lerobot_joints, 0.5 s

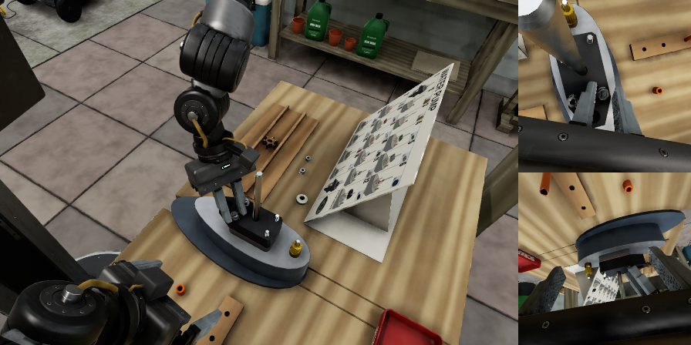R joints 60 22 -59 116 -81 -25 94, 466 -7 992, 17 56 -81, -96 29 0, 110. L joints 96 37 -120 127 -46 -31 -46, 472 173 947, 35 -26 -90, -59 -81 1, 22. Torso joints 804. Base. Camera 602 -128 1468, -18 61 -77, 94 34 5
{"right_j1.pos": 59.7, "right_j2.pos": 21.8, "right_j3.pos": -59.1, "right_j4.pos": 116.3, "right_j5.pos": -80.9, "right_j6.pos": -24.6, "right_j7.pos": 94.1, "right_grip.pos": 100, "left_j1.pos": 95.7, "left_j2.pos": 36.5, "left_j3.pos": -120.0, "left_j4.pos": 127.2, "left_j5.pos": -46.5, "left_j6.pos": -31.1, "left_j7.pos": -46.1, "left_grip.pos": 20, "t1.pos": 804.3, "forward.pos": 0.0, "left.pos": 0.0, "turn_left.pos": 0.0}

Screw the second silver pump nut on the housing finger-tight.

{"right_j1.pos": 59.3, "right_j2.pos": 21.9, "right_j3.pos": -59.2, "right_j4.pos": 116.1, "right_j5.pos": -80.6, "right_j6.pos": -24.8, "right_j7.pos": 93.7, "right_grip.pos": 100, "left_j1.pos": 98.4, "left_j2.pos": 24.7, "left_j3.pos": -123.9, "left_j4.pos": 128.8, "left_j5.pos": -58.9, "left_j6.pos": -38.3, "left_j7.pos": -4.5, "left_grip.pos": 20, "t1.pos": 806.9, "forward.pos": 0.0, "left.pos": 0.0, "turn_left.pos": 0.0}
